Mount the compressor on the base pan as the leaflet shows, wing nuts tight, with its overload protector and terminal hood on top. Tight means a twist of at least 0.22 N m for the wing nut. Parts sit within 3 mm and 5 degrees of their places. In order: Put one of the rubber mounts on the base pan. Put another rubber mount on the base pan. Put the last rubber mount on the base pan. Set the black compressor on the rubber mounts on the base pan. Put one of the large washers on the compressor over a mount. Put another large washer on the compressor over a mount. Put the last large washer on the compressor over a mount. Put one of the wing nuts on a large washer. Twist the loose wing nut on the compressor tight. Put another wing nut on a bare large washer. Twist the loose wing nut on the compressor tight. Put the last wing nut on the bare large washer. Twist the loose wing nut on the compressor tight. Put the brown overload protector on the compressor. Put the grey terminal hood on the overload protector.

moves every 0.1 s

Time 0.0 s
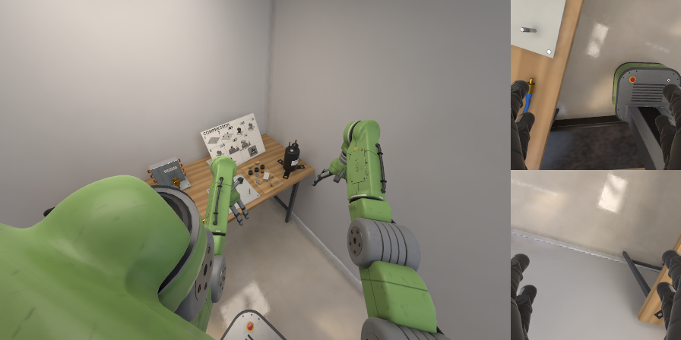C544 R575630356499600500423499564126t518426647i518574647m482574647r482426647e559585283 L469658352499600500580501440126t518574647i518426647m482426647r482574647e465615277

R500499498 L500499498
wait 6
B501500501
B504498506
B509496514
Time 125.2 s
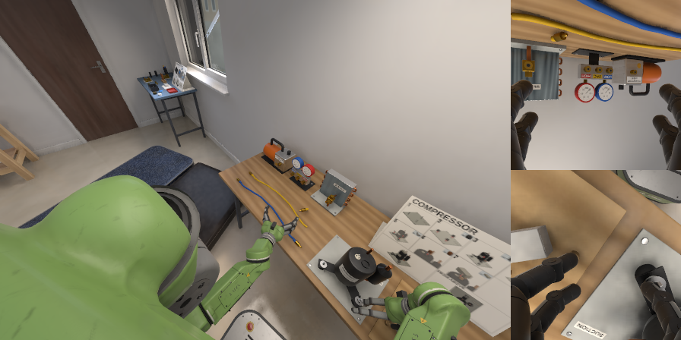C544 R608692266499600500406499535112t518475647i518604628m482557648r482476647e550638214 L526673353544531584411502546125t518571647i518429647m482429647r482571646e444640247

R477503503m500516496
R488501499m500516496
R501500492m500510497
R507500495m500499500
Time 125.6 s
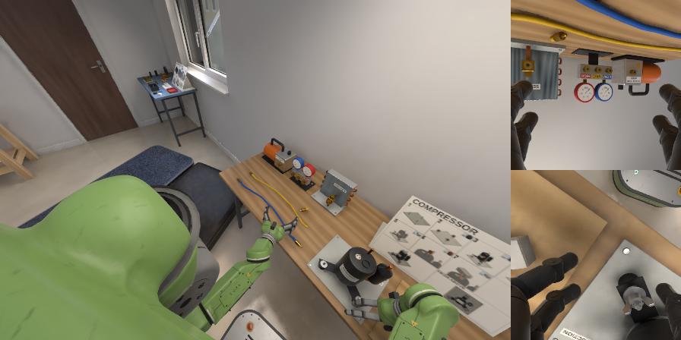C544 R603693265499600500406499534112t518475647i518604628m482573644r482476647e548638211 L527673353544531584411502546125t518571647i518429647m482429647r482571646e445640247

R507500504m500494502
R504500512m500492502
R501500516
R503499516t500501500m500491503
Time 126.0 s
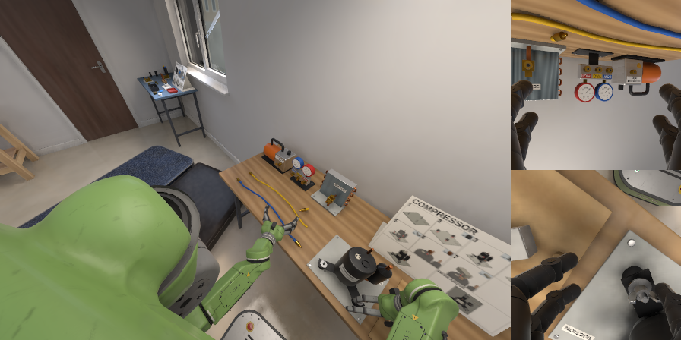C544 R605693268498600500406499533112t518475647i518604628m482570645r482476647e550638215 L526673354544531584411502546125t518571647i518429647m482429647r482571646e444640248

R506500512m500487503
R512500508m500486504
R517501505m500487503
R520500499m500489503
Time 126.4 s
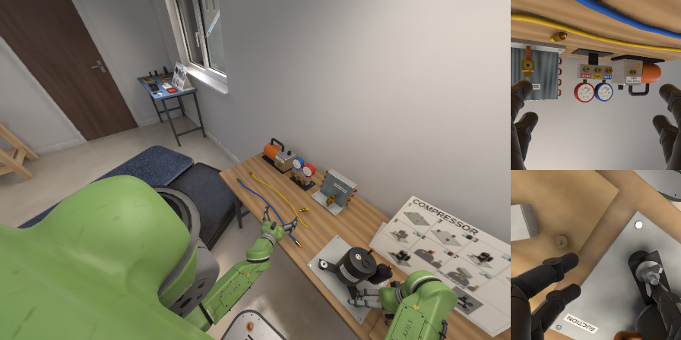C544 R609693273498600499406499533112t518476647i518604628m482563648r482476647e555638219 L527673353544531584411502546125t518571647i518429647m482429647r482571646e445640248

R519500495t500499500m500492501
R509499500m500499500
R498498507m500507498
R492499503m500509498
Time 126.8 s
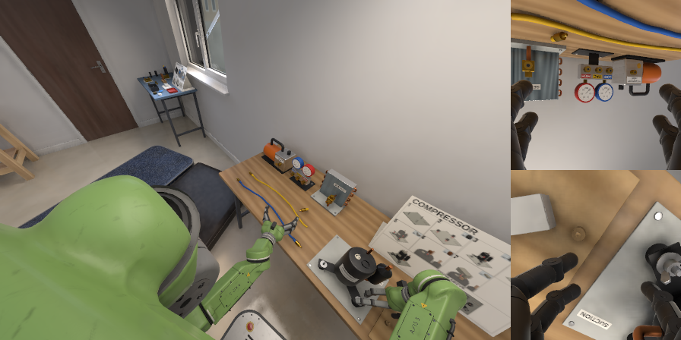C544 R614693273498600500406499534112t518475647i518604628m482557649r482476647e557637221 L526673354544531584411502546125t518571647i518429647m482429647r482571646e444640248

R491500494m500507498
R494500486
R497499481
R497499483m500501500
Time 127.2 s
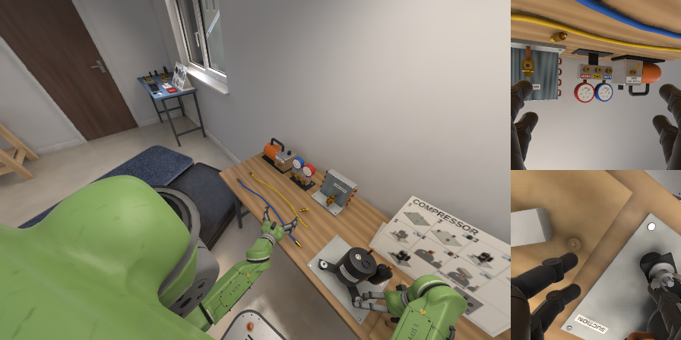C544 R612693269499600500406499535112t518475647i518604628m482563647r482476647e554638217 L526673353544531584411502546125t518571647i518429647m482429647r482571646e444640247

R492501484m500505499
R485500489m500509498
R479499494m500512497
R476500501m500516495
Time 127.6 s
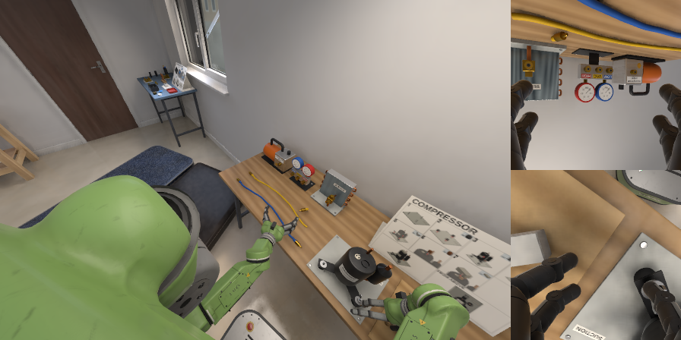C544 R606693265499600500406499534113t518475647i518604628m482560648r482476647e549638214 L526673354544531584411502546125t518571647i518429647m482429647r482571646e444640248

R479500505m500516495
R490500499m500513495
R501500491m500499500
R504500491m500493503
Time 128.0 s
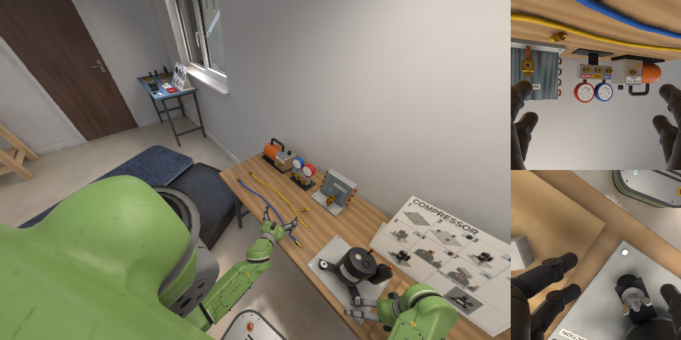C544 R602693265499600500406499534112t518475647i518604628m482576643r482476647e547639211 L527673353544531584411502546125t518571647i518429647m482429647r482571646e445640247

Rm500491503
Rt500501500m500493502
Rm500496501
R500500500
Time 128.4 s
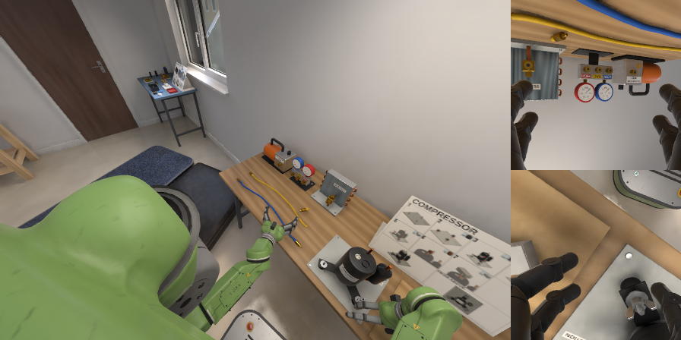C544 R603693264499600500406499533112t518476647i518604628m482567646r482476647e547639211 L526673354544531584411502546125t518571647i518429647m482429647r482571646e444640248

R503500503
R505499507
R504499514
R502500518
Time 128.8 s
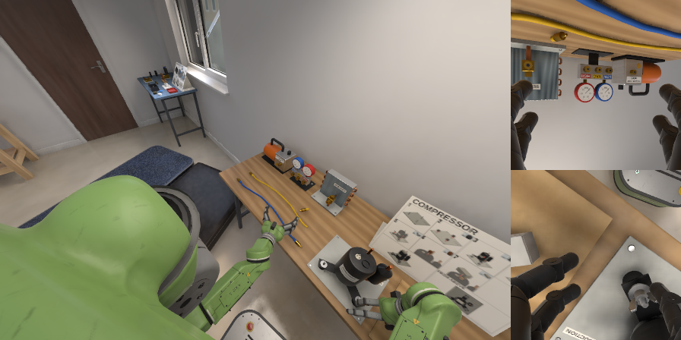C544 R604693267498600499406499533112t518476647i518604628m482566646r482476647e549639214 L526673354544531584411502546125t518571647i518429647m482429647r482571646e444640248

R503499516
R506499512t500499500
R513498509m500499501
R519498505m500497501
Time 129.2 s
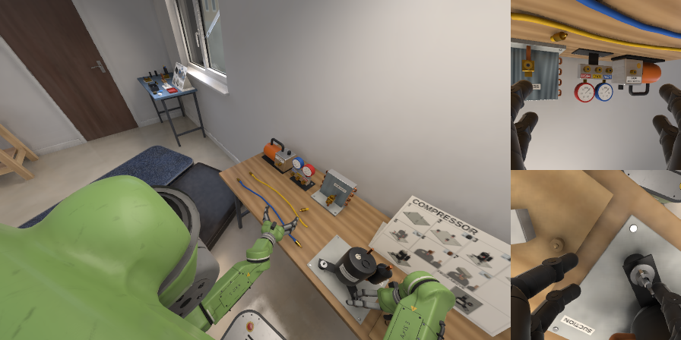C544 R607693273498600499406499533112t518475647i518604628m482569646r482476647e554638218 L526673354544531584411502546125t518571647i518429647m482429647r482571646e445640248

R521499499m500494502
R518501496m500489502
R507502501m500487503
R496502506
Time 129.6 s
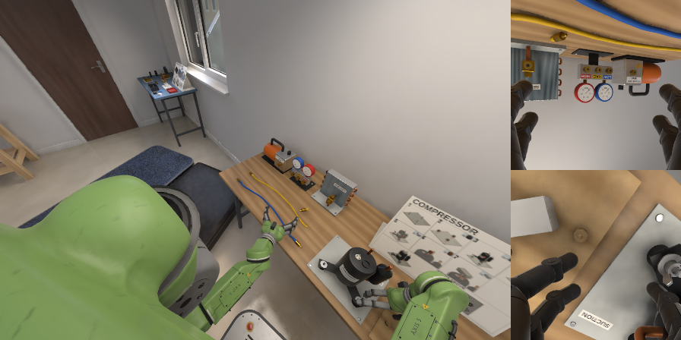C544 R614693273498600500406499533113t518475647i518604628m482561648r482476647e557637221 L526673353544531584411502546125t518571647i518429647m482429647r482571646e444640247

R492501502t500501500m500502500
R492501494m500506499
R495500486m500507498
R497499482m500506498
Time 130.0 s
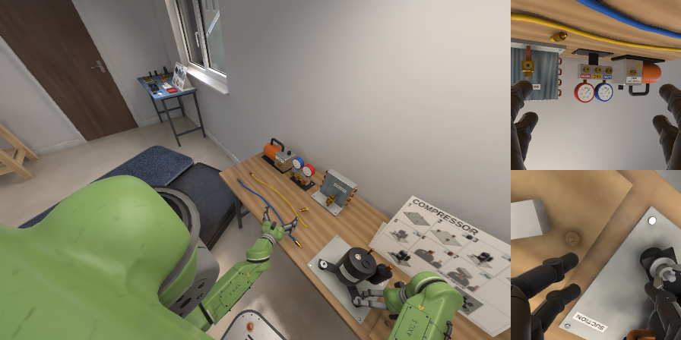C544 R612693272499600500406499534112t518476647i518604628m482561648r482476647e555638219 L526673353544531584411502546125t518571647i518429647m482429647r482571646e444640247

R496499482m500509497
R493499485m500512496
R485499490t500499500m500515495
R478500495m500516495
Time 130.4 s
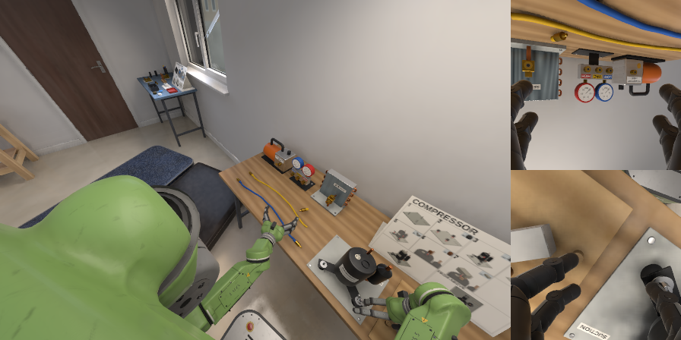C544 R609693266500600500406500535112t518476647i518604628m482560648r482476647e551638215 L526673353544531584411502546125t518571647i518429647m482429647r482571646e444640247

R475501501m500516495
R477502505m500516495
R490500500m500512496
R502500492m500498501
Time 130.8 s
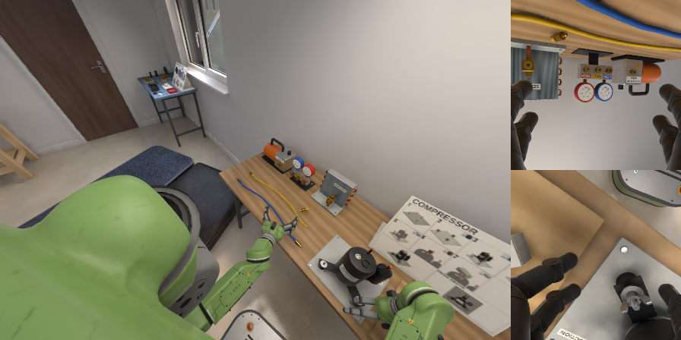C544 R602693266499600500406499534113t518475647i518604628m482575643r482476647e548639212 L527673354544531584411502546125t518571647i518429647m482429647r482571646e445640248

R508500495m500492503
R508500503m500490504
R506500511t500501500m500493502
R503500516m500496501
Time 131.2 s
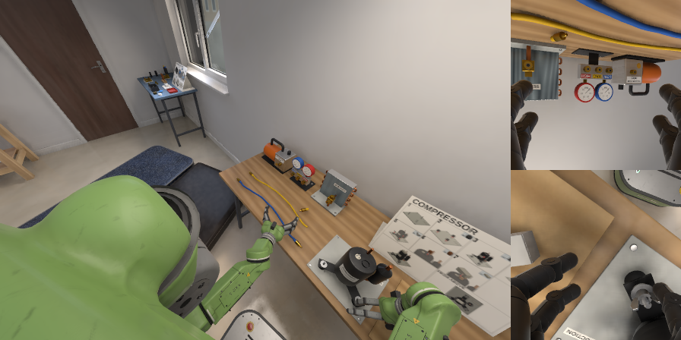C544 R605694267498600500406499533112t518475647i518604628m482568646r482476647e549639214 L526673354544531584411502546125t518571647i518429647m482429647r482571646e444640248

R503499516m500494501
R505499512m500492502
R512499508m500492502
R518499505m500491503
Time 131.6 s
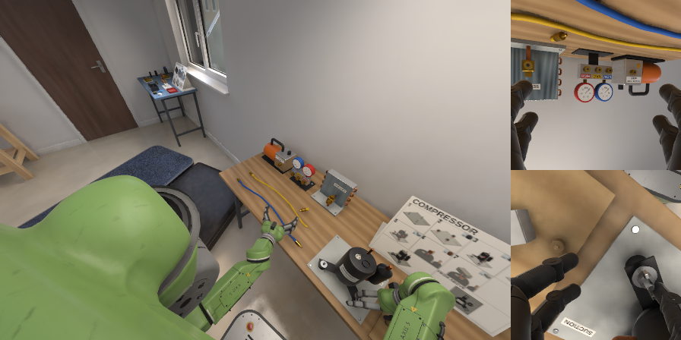C544 R608694272498600499406499533112t518476647i518604628m482567646r482476647e554638218 L527673354544531584411502546125t518571647i518429647m482429647r482571646e445640248

R521499499
R519500495m500489503
R509500500
R498499507m500499500
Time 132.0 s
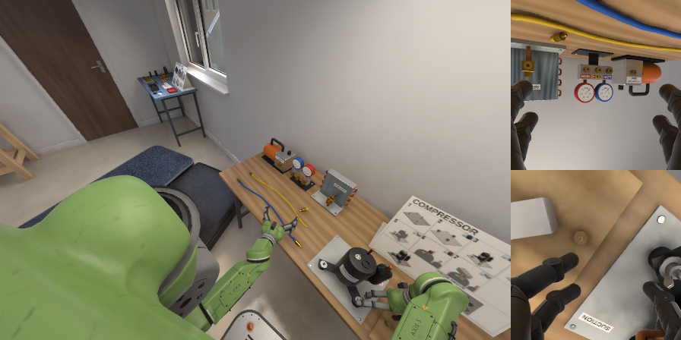C544 R614694272498600500406498533112t518476647i518604628m482558649r482476647e557638221 L526673353544531584411502546125t518571647i518429647m482429647r482571646e444640247

R495498507m500506498
Rm500508498
hold
hold
